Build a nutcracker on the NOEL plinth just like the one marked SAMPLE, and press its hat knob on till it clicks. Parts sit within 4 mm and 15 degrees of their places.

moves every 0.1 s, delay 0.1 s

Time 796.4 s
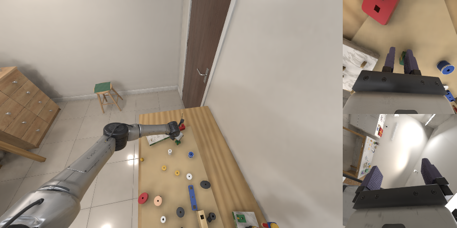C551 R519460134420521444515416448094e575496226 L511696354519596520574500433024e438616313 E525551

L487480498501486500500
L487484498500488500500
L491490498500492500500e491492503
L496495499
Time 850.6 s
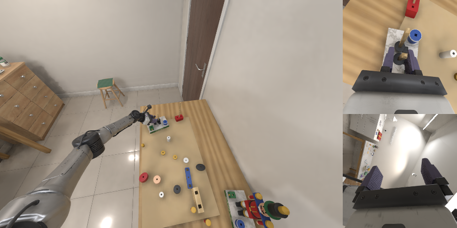C551 R517461133420521444514416448094e574497225 L467690388571562534543500410028e408624305 E525551

L500505500
hold
hold
hold
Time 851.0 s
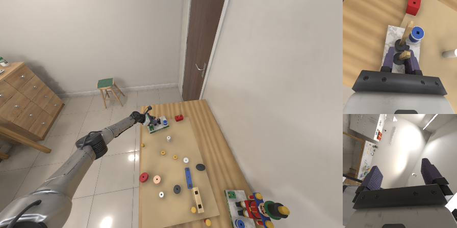C551 R517461133420521444514416448094e574497225 L467692388570562534543500410028e410625304 E525551

L500500500500500500514
L500500500500500500509
hold
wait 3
L498498499
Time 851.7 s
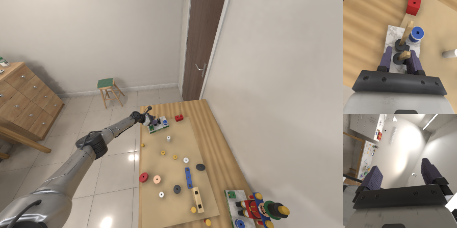C551 R517461133420521444514416448094e574497225 L467692388570562534543500410037e410625304 E525551

L494496497
L488492493
L483487488
L483483482500504500513
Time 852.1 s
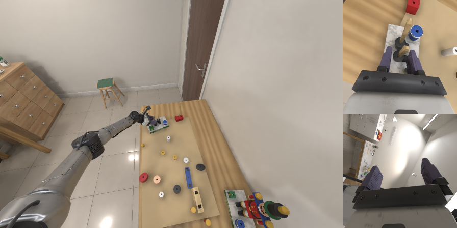C551 R517461133420521444514416448094e574497225 L465690387570562534543500410037e405624303 E525551

L486479477500510500500
L493477474499514500500
L499475472499517501500e477482498
L505475470500519501500e482482500
